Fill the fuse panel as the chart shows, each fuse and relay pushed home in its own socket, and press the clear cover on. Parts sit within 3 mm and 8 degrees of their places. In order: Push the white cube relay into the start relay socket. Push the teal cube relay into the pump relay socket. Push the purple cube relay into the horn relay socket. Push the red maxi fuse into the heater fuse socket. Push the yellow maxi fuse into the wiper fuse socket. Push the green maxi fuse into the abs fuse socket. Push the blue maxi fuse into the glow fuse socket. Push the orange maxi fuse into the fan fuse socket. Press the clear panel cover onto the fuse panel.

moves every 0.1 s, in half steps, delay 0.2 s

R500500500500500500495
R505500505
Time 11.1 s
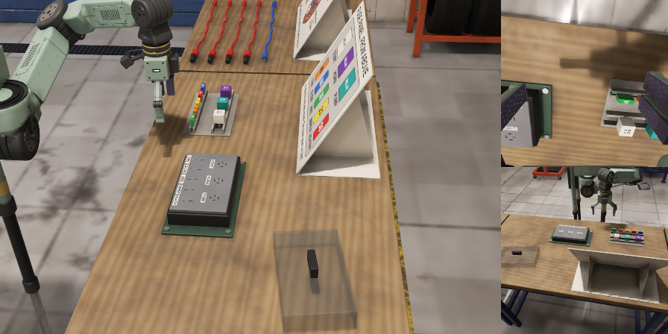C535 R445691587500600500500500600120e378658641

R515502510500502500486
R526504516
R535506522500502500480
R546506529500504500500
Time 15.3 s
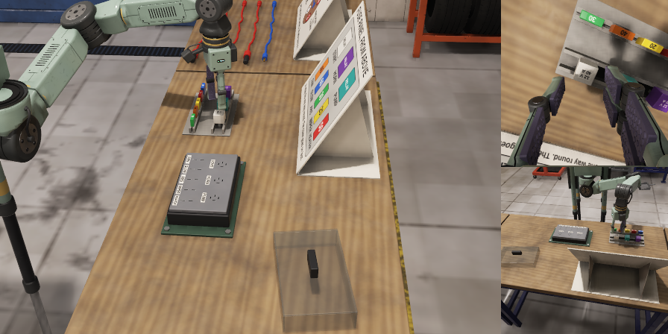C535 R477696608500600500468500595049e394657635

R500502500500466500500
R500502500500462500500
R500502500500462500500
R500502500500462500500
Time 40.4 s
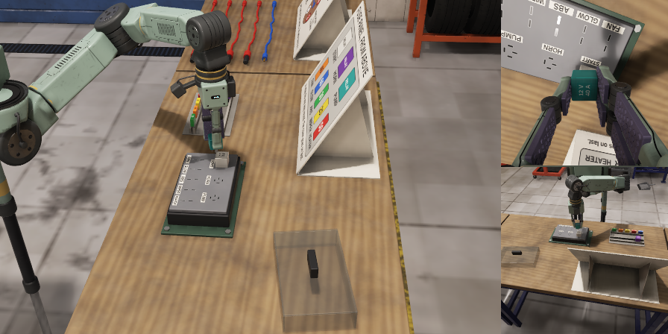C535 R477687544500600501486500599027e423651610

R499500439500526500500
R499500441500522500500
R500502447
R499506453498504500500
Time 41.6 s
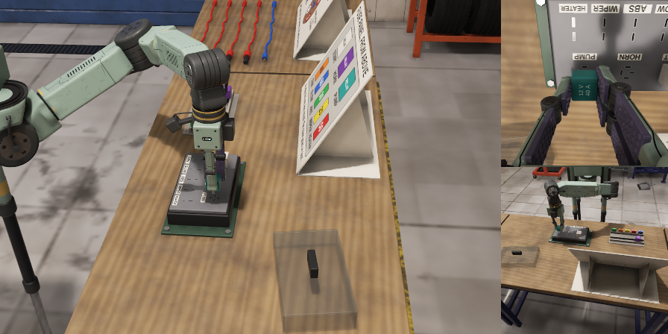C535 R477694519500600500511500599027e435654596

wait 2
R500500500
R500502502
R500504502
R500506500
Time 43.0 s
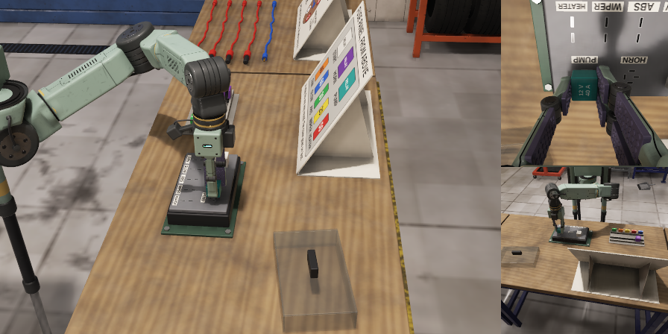C535 R477697519500600500511500599027e435656597

R500504502
hold
R500502500
hold
hold
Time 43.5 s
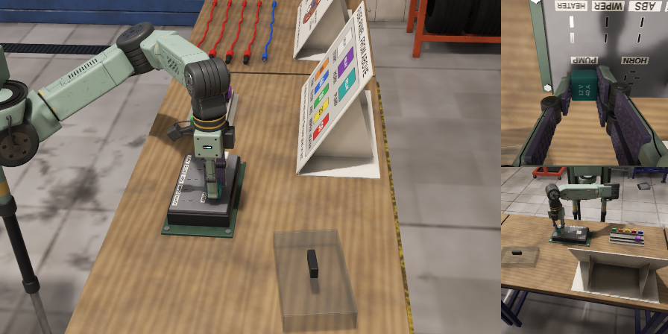C535 R477698519500600500511500599027e435656597

hold
R500506500
R500508502
R500510502
R500512500
R500512500
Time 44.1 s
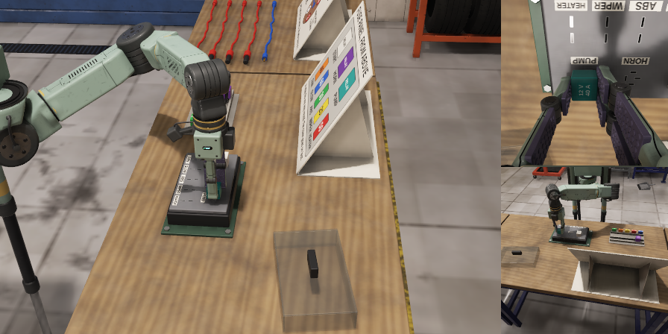C535 R477699519501600500511500599027e435656597

R500514500
R500516500
R500518500
R500520500
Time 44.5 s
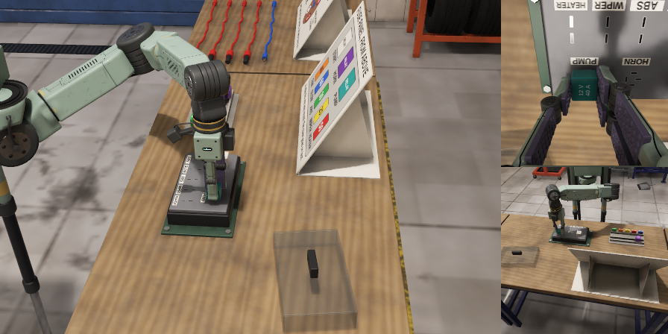C535 R477699519501600500511500599027e435656597

R500520502e499502504
R500518502
R500520502
R500522500
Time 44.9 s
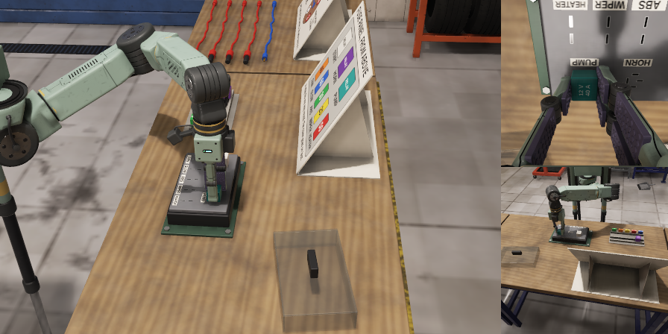C535 R477700519501600500511500599027e435656598

R500524500
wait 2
R500518502
R500512502
R500504502
R500500500
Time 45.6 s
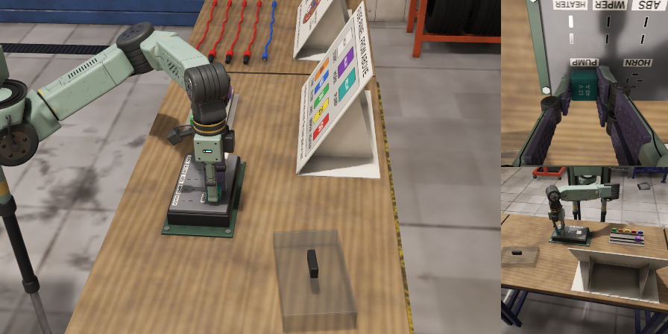C535 R477700519501600500511500599027e435656598

R500496500
hold
R500494502
hold
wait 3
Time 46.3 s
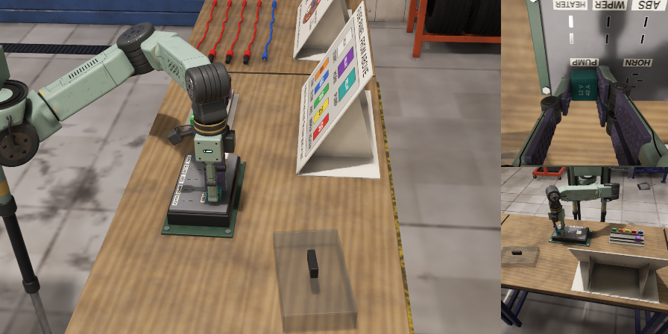C535 R477700519500600500511500599027e435656598

R500498500
hold
hold
hold
R500500500
hold
hold
hold
R500500500500500500515
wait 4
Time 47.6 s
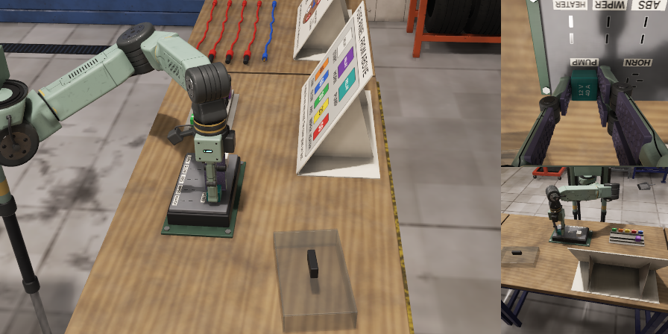C535 R477700519500600500511500599038e435656597

hold
R500498500
R500490500
R500482500
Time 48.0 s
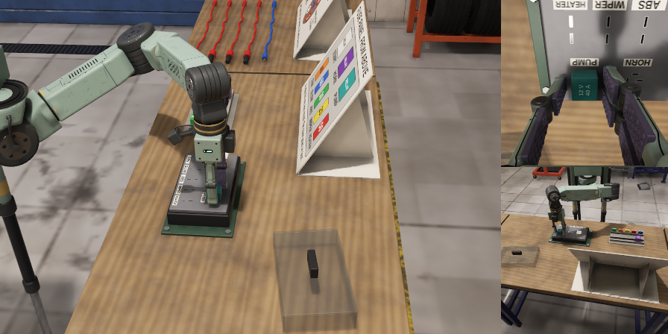C535 R477700519500600500511500599042e435656597

R500474500
R500472500
R500476500
R500482500
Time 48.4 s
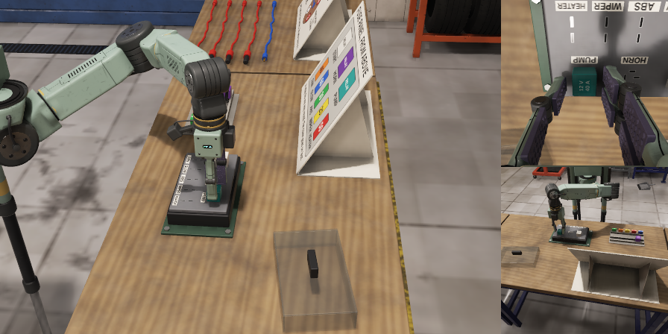C535 R477695519500600500511500599042e435654597

R500490500
hold
hold
R501494504
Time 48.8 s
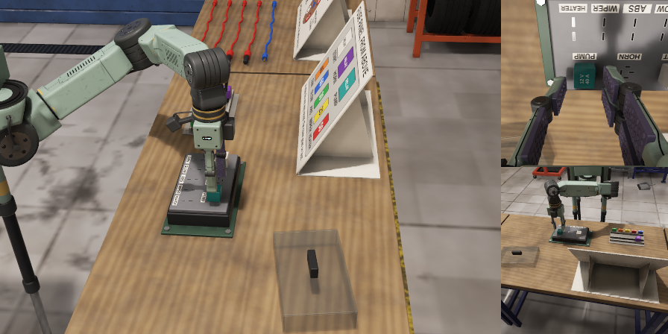C535 R477693519500600500511500599042e434653596

R500486510
R501486518500498500500
R500490526500494500500
R501496536500490500500
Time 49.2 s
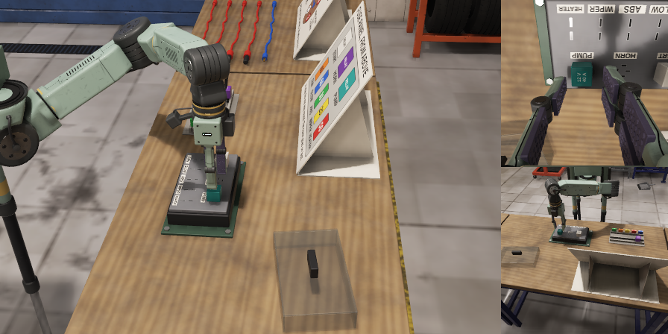C535 R477690521500600500510500599042e433652597

R502498543500484500500
R501500547500480500500
R500500551500478500500
R500500555500478500500
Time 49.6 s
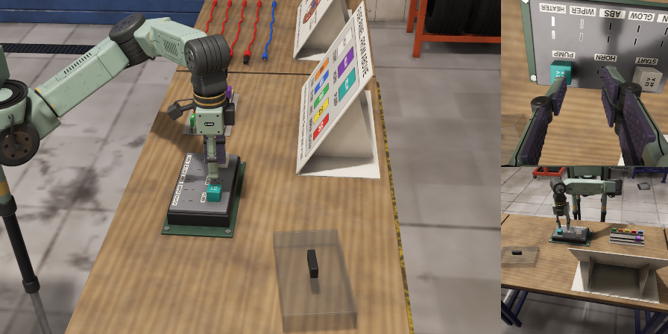C535 R477690530500600500500500600042e430652603

R502500557500476500500
R503500563502472500500
R502500567502472502500
R501500571500470502500
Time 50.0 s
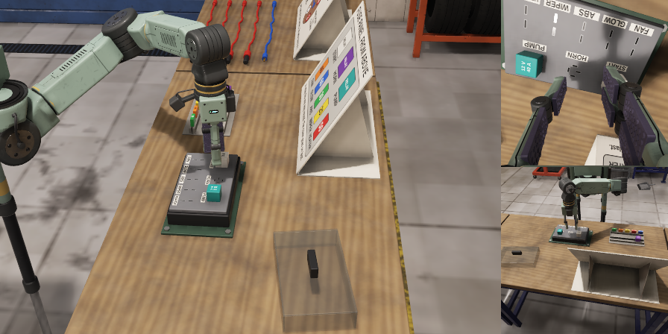C535 R477690544501600500479500598042e423652611

R503500575500468500500e460494538
R503500575500468500500
R504500578502466500500
R504500581502466500500
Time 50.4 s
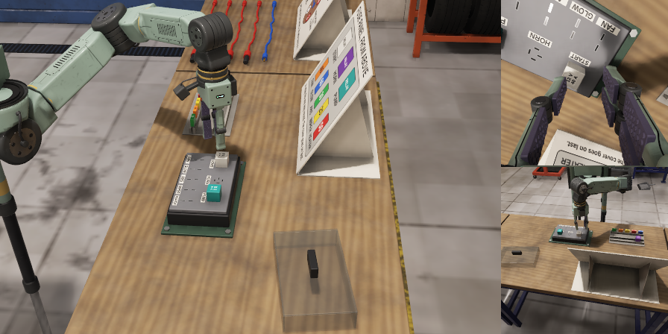C535 R478690558500600500460501591042e415652619

R504500583500466500500
R503500587500464500500
R503500587500462500500
R503500585502462500500
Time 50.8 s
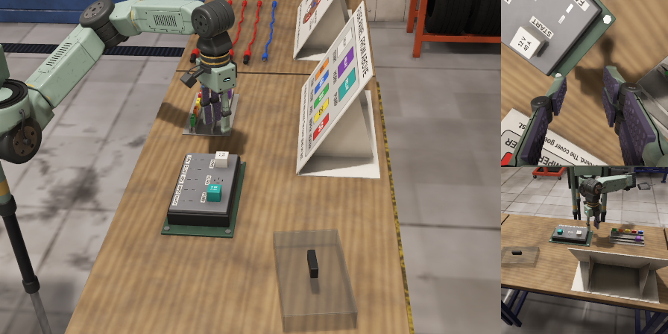C535 R478690576500600500437500578042e407652626

R503500585502464500500
R503500587500464500500
R503500589500464500500
R503500585502464500500e472494510
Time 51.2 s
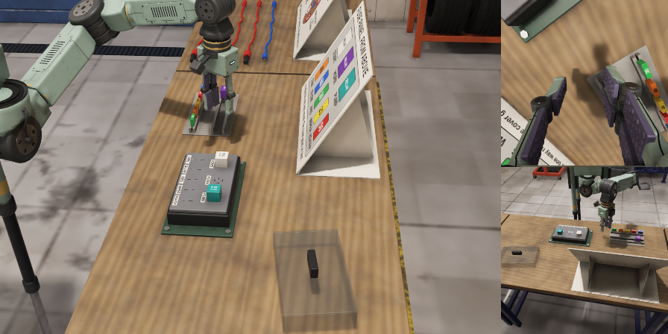C535 R479690597500600500416500555042e400652631

R504500581502464500500
R504498581500464500500
R502498577500466498500
R502500579502468498500
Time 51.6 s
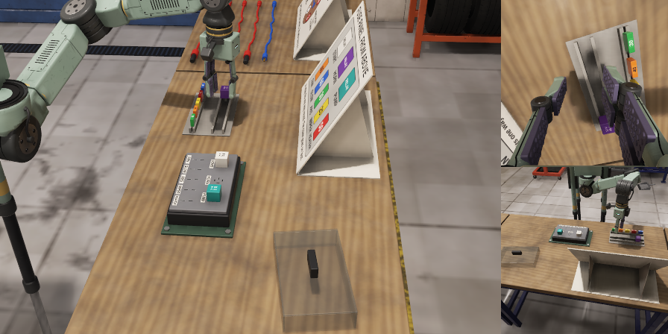C535 R480690612500600500406500534042e395652633

R502500577502470500500
R503500573500478500500
R502502567500488500500
R501508561
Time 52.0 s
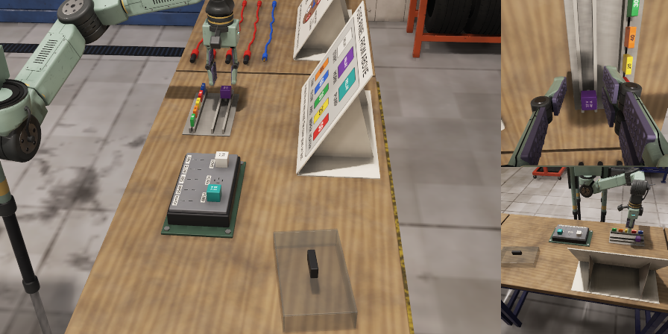C535 R480690629500600500401500513042e393653634

R502518555
R502532541
R500542524
R499544510
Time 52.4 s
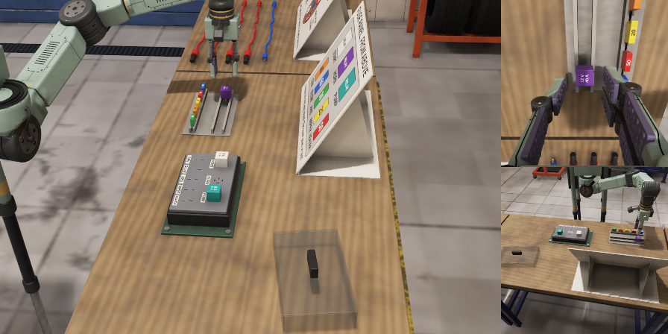C535 R480693640500600499401500511042e393656635

R500540502
R500538498
R500534498
R500528500
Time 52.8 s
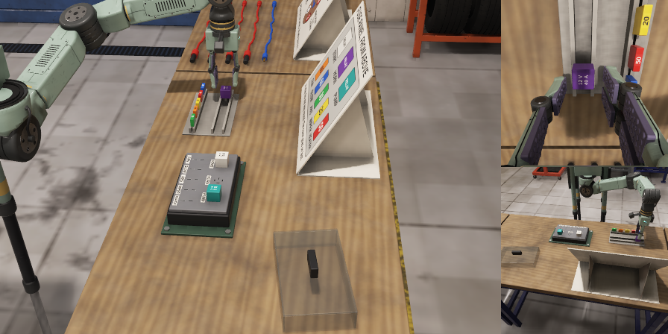C535 R480702642500600500401500512042e392660637

R500520502
R500510500
hold
hold
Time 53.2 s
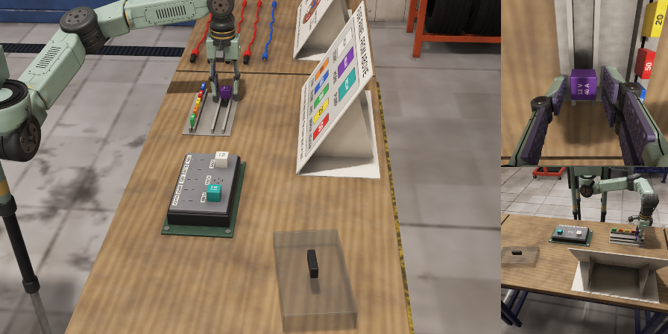C535 R480707642500600500401500511042e391662638

hold
R502500500500500500477
hold
R502500500
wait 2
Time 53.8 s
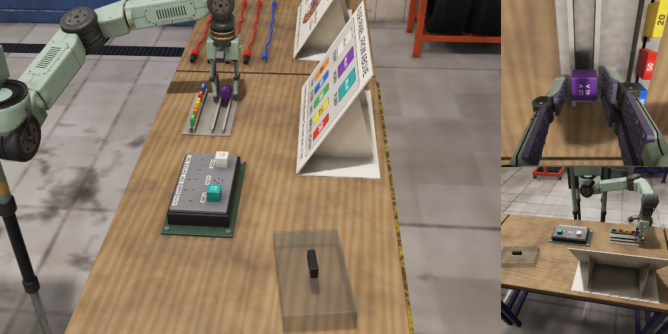C535 R480707642500600500401500511031e392662638

hold
hold
hold
hold
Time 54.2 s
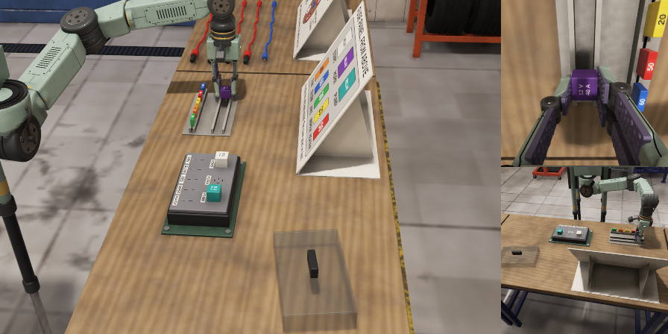C535 R481707642500600500401500511027e392662638

R500492498
R500484498
R500476500
R500472500
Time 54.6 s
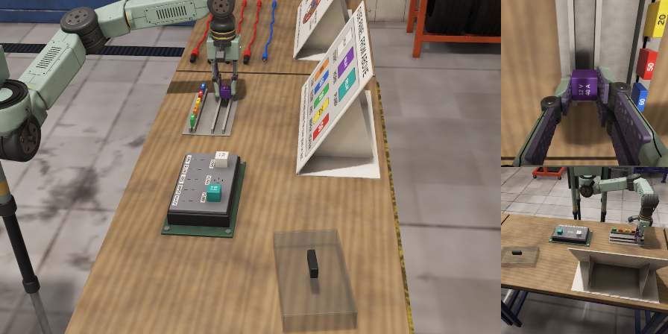C535 R481706641500600500401500511027e392661638

R500466500
R500462500
R500456500
R501454496
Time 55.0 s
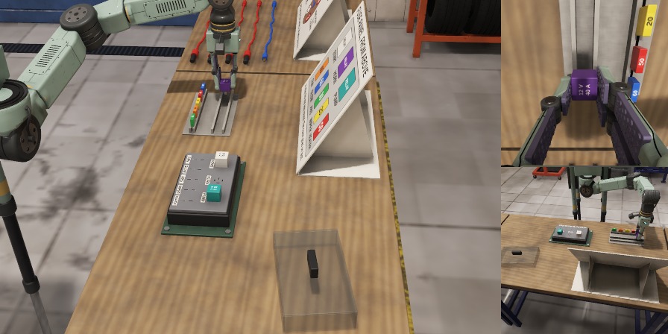C535 R480699641500600500401500511027e393658636

R500454486500508500500
R500460472500518500500
R499472455502526500500
R498484443500528500500
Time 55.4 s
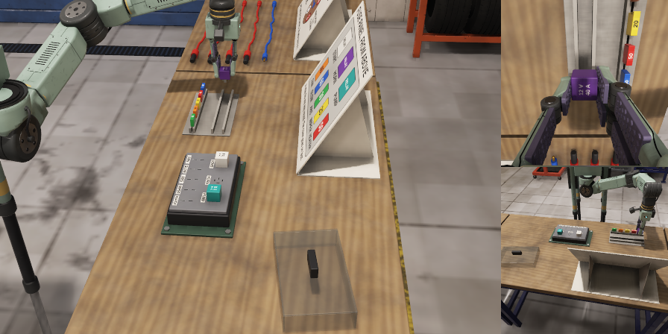C535 R481690639500600500401500515027e394654634

R497494437500530500500
R498500431500532500500
R499500427500532502500
R499500425498534502500
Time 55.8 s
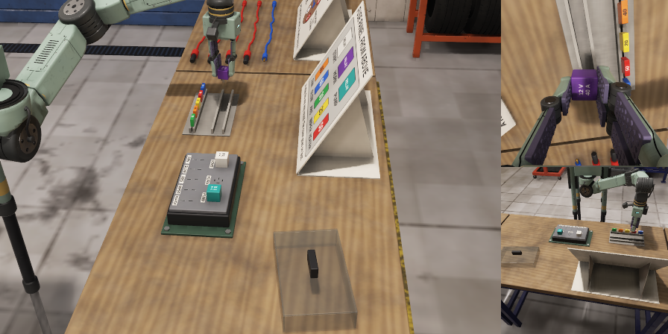C535 R480687625501600501408500539027e394652633

R498500423498536500500e509496493
R498502423498536500500
R498500421500536500500
R498502417500536500500
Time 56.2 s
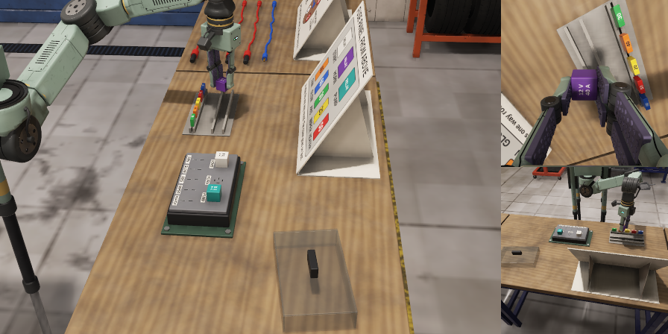C535 R480687611500600501419500559027e396652632

R498500417500538500500
R500500421498538502500
R500500421498536502500
R498498421500536500500
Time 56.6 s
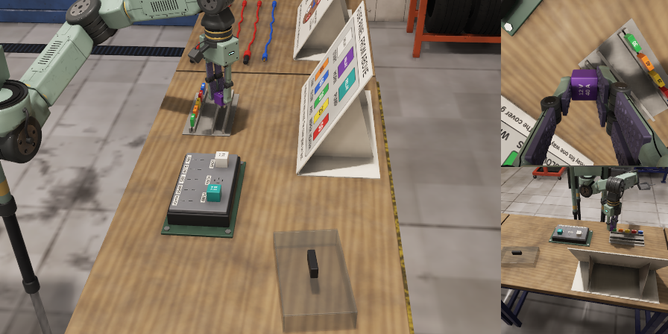C535 R480687593501600501439500579027e402652629

R498498421500536500500
R498498419500536500500
R498500421498536500500
R497500425498534500500e532496475
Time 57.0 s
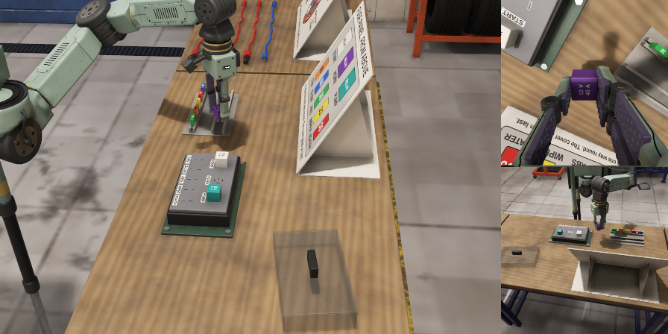C535 R479687576500600501462499592027e410652624

R497500427498534500500
R498500431500532500500
R500502433500532500500
R500500435500530500500
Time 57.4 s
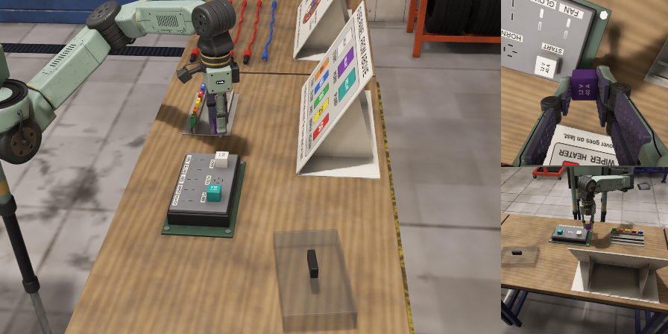C535 R479687558500600500490500599027e417652618

R499498439498526500500
R498498443498522500500
R500502447
R499506451500504500500
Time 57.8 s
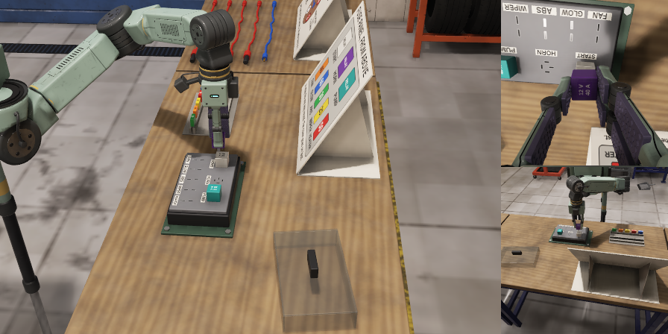C535 R479687547500600500507500600027e424652611

R498512459
R499518467
R499524478
R500526488
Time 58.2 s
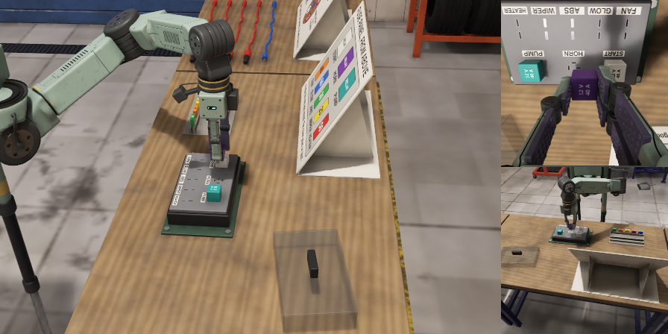C535 R479688537500600500511500599027e428652606

R499522494
R500518498
R500512500
hold
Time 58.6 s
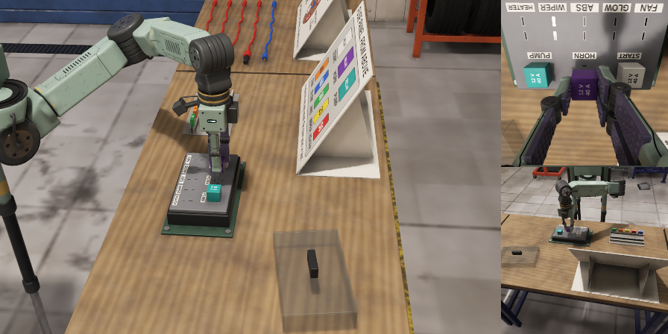C535 R478693534500600500511500599027e429655606

hold
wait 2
R500502502
R500504502
R500506500
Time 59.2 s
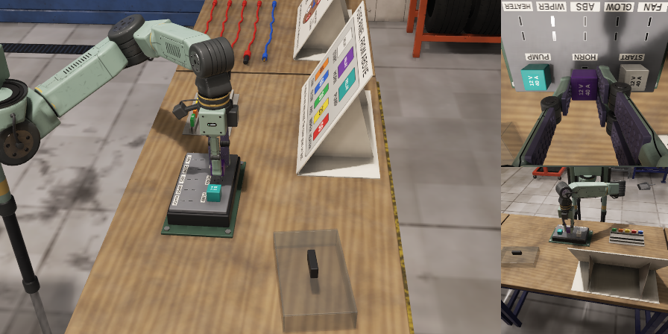C535 R479694534500600500511500599027e429655607

R500506500
R500506500
R500506500
R500506500
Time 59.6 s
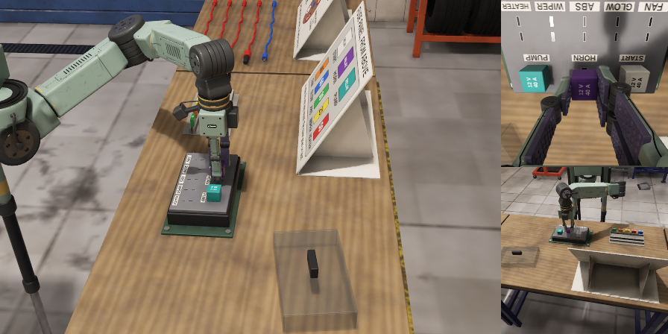C535 R478696535500600500511500599027e429656607

R500506500
R500506500
R500504500
R500504500
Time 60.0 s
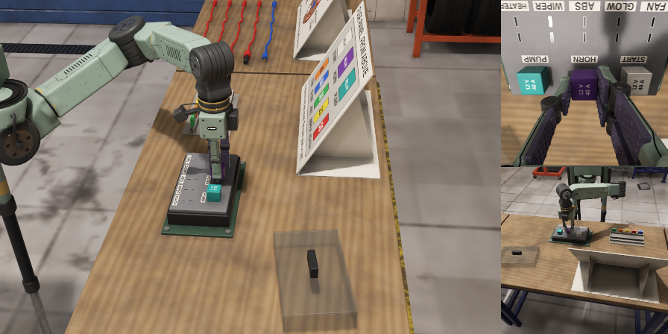C535 R478697534500600500511500599027e429656607

R500504502
hold
hold
R500502500
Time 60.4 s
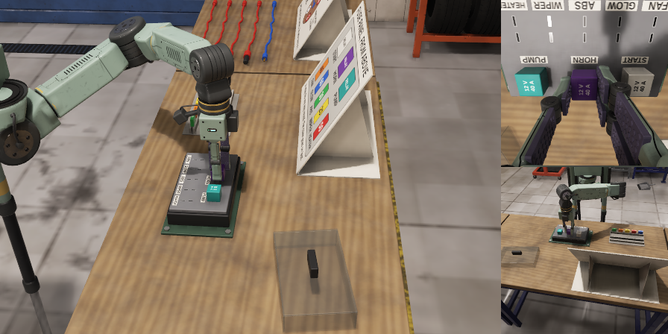C535 R478698534501600500511500599027e429657608

R500504500
R500506500
R500510500
R500510500
R500512500
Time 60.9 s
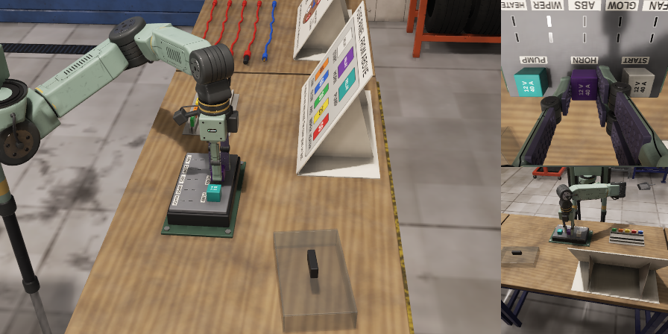C535 R478699534501600500511500599027e429657608

R500514500
R500514500
R500516500
R500518500
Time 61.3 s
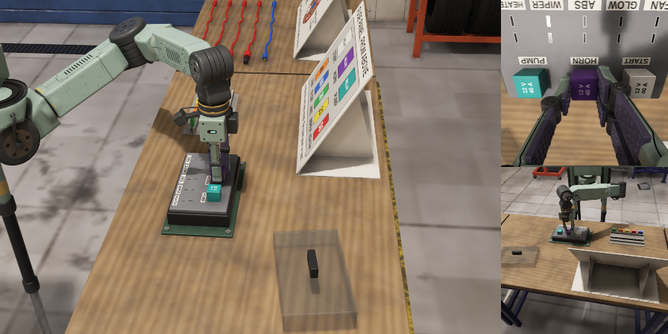C535 R478699534501600500511500599027e429657608

R500520500
R500520500
R500518500
R500522500
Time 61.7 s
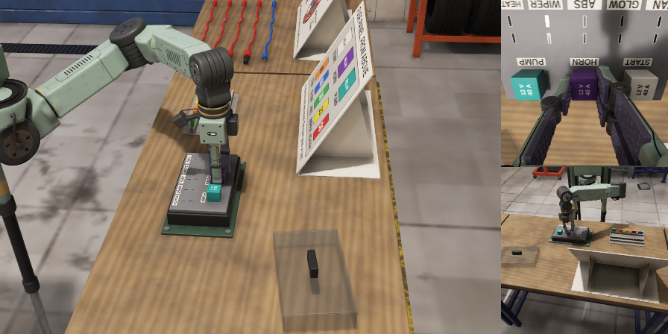C535 R478700534501600500511500599027e429658608

R500524500
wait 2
R500518500
R500512500
R500506500
R498500500
R498498500e496490499
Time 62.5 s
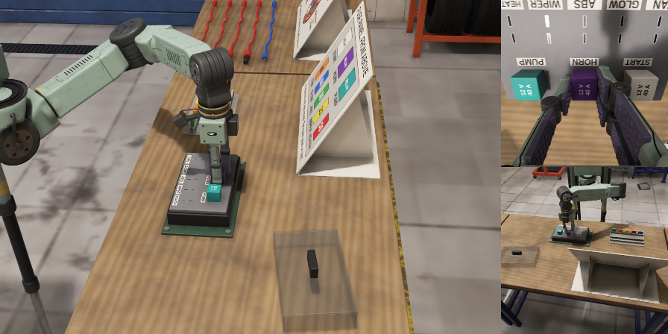C535 R478700534501600500511500599027e429658608

R498496500
hold
hold
hold
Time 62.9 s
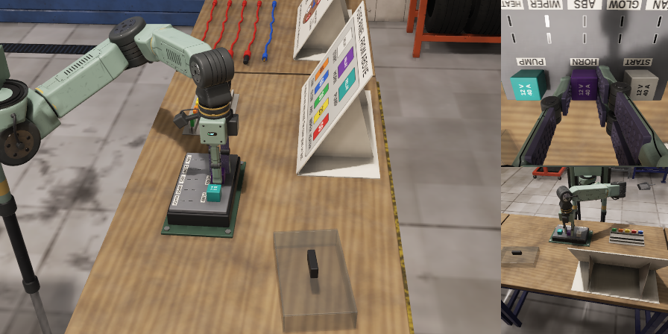C535 R478700534500600500511500599027e429657608

hold
hold
R500498500
hold
hold
hold
R500500500
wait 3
R500500500500500500515
R500500500500500500513
hold
hold
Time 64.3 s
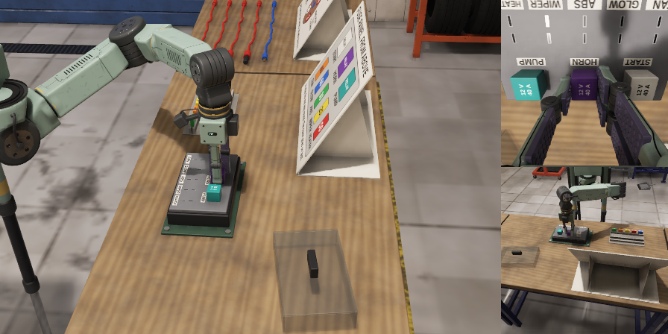C535 R478700534500600500511500599033e429657608

R500498500
R500490500
R500482500
R500476500
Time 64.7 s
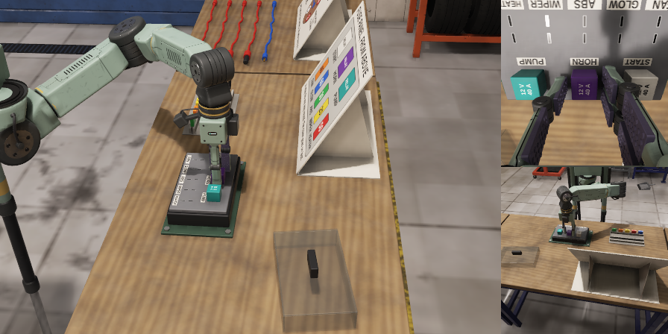C535 R478699534500600500511500599040e429656608

R500474500
R498476500
R498480500
hold
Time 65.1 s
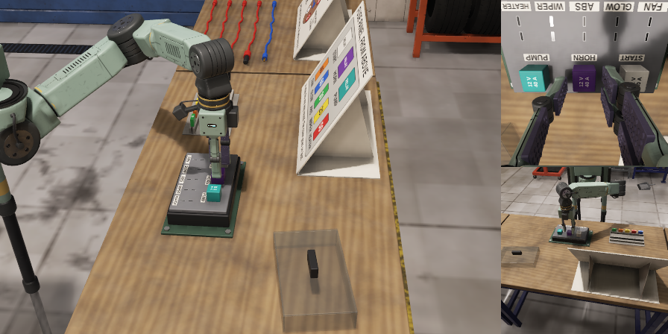C535 R478694535500600500511500599040e428654607

hold
R500500500
hold
R500498502
R501494506
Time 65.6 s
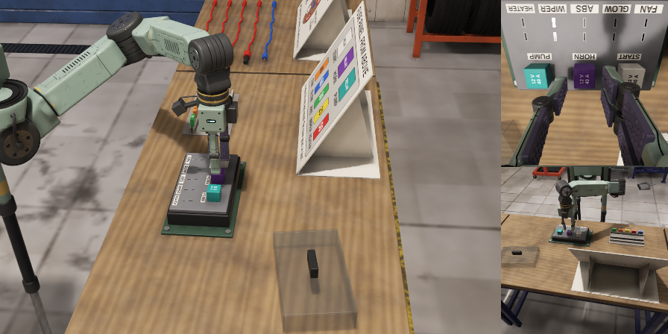C535 R478692534500600500511500599040e428653606

R500490510
R497492518500498500500
R496494524500494500500
R495496532500488500500
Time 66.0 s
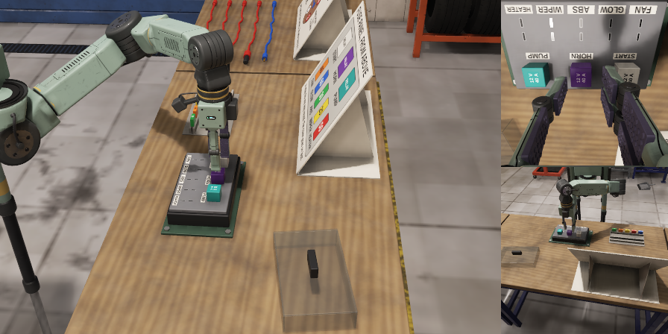C535 R478691537501600500510500599040e427653608

R495498536500484500503
R494500540500480500503
R494500542500478502497
R493500545500476502500
